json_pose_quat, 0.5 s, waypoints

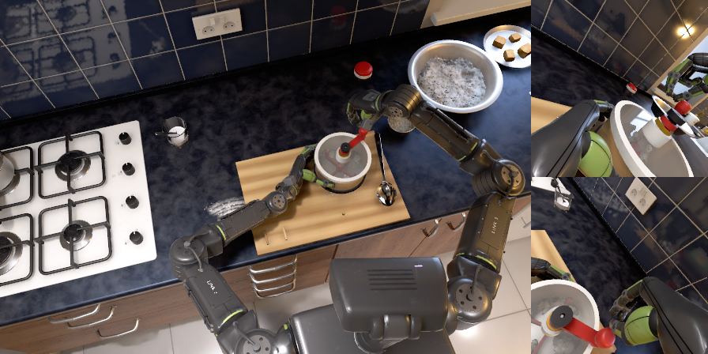R 605 -207 177, 0 0 -100, 91 41 0, 3, tips 16 39 124, 24 56 125, 7 57 125, -10 40 66, -22 39 59. L 550 -103 66, -1 -96 -26, -100 1 0, 96, tips 15 25 116, 21 -113 120, 4 -112 122, -12 -113 118, -27 -103 103. Base. Camera -39 186 1263, 44 -7 -89, -25 -97 -4
{"right": {"position": [0.605, -0.207, 0.177], "rotation": [0.002, 0.542, 0.840, 0.001], "gripper": 0.003, "thumb": [0.016, 0.039, 0.124], "index": [0.024, 0.056, 0.125], "middle": [0.007, 0.057, 0.125], "ring": [-0.010, 0.040, 0.066], "little": [-0.022, 0.039, 0.059]}, "left": {"position": [0.550, -0.103, 0.066], "rotation": [0.431, 0.558, -0.565, 0.428], "gripper": 0.096, "thumb": [0.015, 0.025, 0.116], "index": [0.021, -0.113, 0.120], "middle": [0.004, -0.112, 0.122], "ring": [-0.012, -0.113, 0.118], "little": [-0.027, -0.103, 0.103]}, "base": [0.000, 0.000, 0.000]}

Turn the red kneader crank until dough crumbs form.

{"right": {"position": [0.491, -0.210, 0.175], "rotation": [-0.001, 0.541, 0.841, 0.002], "gripper": 0.004, "thumb": [0.014, 0.037, 0.125], "middle": [0.006, 0.057, 0.125], "ring": [-0.010, 0.040, 0.065], "little": [-0.021, 0.039, 0.059]}, "left": {"position": [0.549, -0.105, 0.067], "rotation": [0.431, 0.558, -0.566, 0.428], "thumb": [0.016, 0.022, 0.117], "index": [0.021, -0.105, 0.123], "middle": [0.004, -0.108, 0.123], "ring": [-0.012, -0.112, 0.118], "little": [-0.028, -0.104, 0.103]}}
